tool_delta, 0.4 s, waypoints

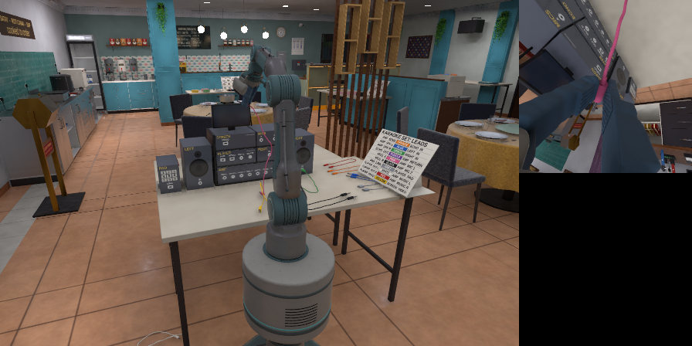R -70 227 1527, -30 89 36, -50 17 -85, 11. Base. Camera 1511, 0 36 93, 100 1 0

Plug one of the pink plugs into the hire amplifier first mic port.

R539452480500500500489 B500500500
